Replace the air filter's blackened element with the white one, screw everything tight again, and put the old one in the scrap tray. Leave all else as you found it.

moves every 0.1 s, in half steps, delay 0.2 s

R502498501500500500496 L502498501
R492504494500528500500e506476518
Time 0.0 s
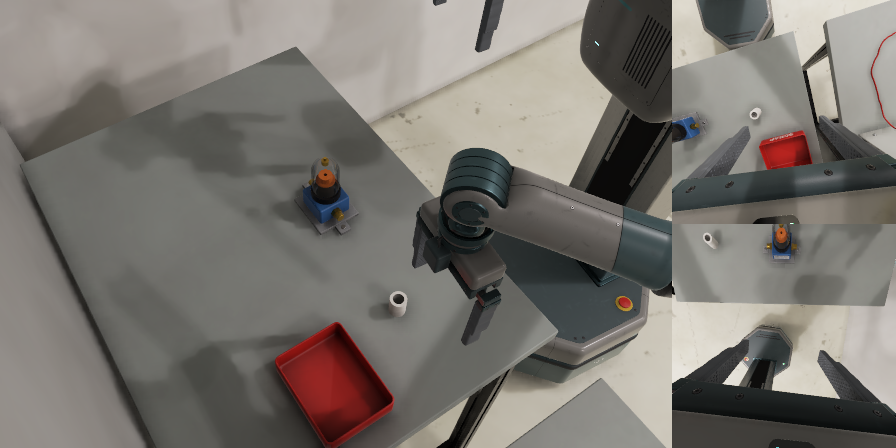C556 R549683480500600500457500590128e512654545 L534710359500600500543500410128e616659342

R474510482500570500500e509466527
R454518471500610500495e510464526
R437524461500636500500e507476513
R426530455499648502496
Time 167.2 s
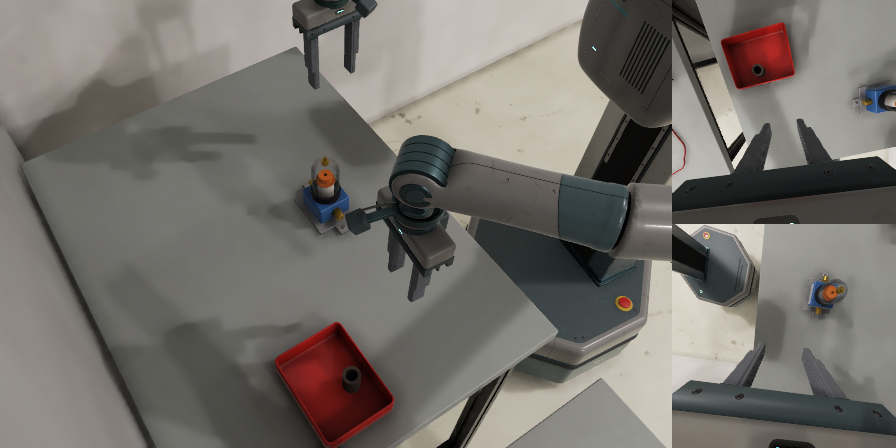C556 R493711478500600500416500446068e514658559 L521718372501600500454500589048e604652353

hold
hold
hold
hold
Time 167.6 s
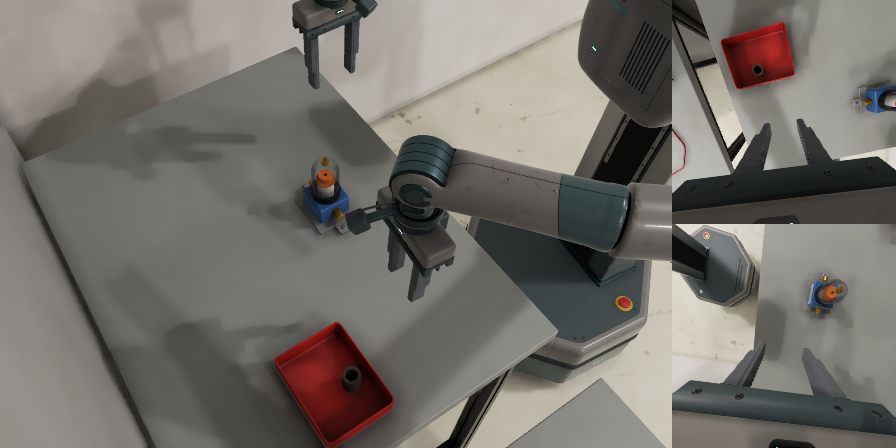C556 R493711478500600500416500446068e514658559 L521718372501600500454500589048e604652353

done
